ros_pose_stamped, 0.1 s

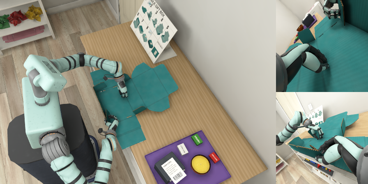R 349 -38 888, -30 87 -39, 94 33 0, 12, tips 13 24 104, 18 48 104, 4 49 104. L 476 108 854, -6 -1 -100, -32 95 1, 8, tips 14 -24 104, 18 -43 103, 4 -46 103. Base. Camera 313 -709 2202, 17 51 -84, 95 -30 1
right_pose: {position: {x: 0.3494, y: -0.0376, z: 0.8881}, orientation: {x: -0.484, y: -0.679, z: -0.319, w: 0.451}}
right_gripper: {position: 0.0115}
right_thumb: {thumb_x: 0.0129, thumb_y: 0.0240, thumb_z: 0.1035}
right_index: {index_x: 0.0178, index_y: 0.0477, index_z: 0.1039}
right_middle: {middle_x: 0.0038, middle_y: 0.0486, middle_z: 0.1040}
left_pose: {position: {x: 0.4757, y: 0.1080, z: 0.8536}, orientation: {x: 0.160, y: -0.987, z: 0.000, w: 0.032}}
left_gripper: {position: 0.0080}
left_thumb: {thumb_x: 0.0136, thumb_y: -0.0239, thumb_z: 0.1035}
left_index: {index_x: 0.0178, index_y: -0.0434, index_z: 0.1034}
left_middle: {middle_x: 0.0038, middle_y: -0.0457, middle_z: 0.1034}
base: {forward: 0.0000, left: 0.0000, turn_left: 0.000}

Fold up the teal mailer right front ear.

right_pose: {position: {x: 0.3511, y: -0.0376, z: 0.8872}, orientation: {x: -0.484, y: -0.678, z: -0.319, w: 0.452}}
right_gripper: {position: 0.0000}
right_thumb: {thumb_x: 0.0129, thumb_y: 0.0320, thumb_z: 0.1015}
right_index: {index_x: 0.0178, index_y: 0.0443, index_z: 0.1035}
right_middle: {middle_x: 0.0038, middle_y: 0.0446, middle_z: 0.1030}
left_pose: {position: {x: 0.4761, y: 0.1068, z: 0.8430}, orientation: {x: 0.161, y: -0.986, z: 0.005, w: 0.035}}
left_gripper: {position: 0.0003}
left_thumb: {thumb_x: 0.0138, thumb_y: -0.0320, thumb_z: 0.1014}
left_index: {index_x: 0.0178, index_y: -0.0432, index_z: 0.1033}
left_middle: {middle_x: 0.0037, middle_y: -0.0464, middle_z: 0.1040}
base: {forward: 0.0000, left: 0.0001, turn_left: 0.000}
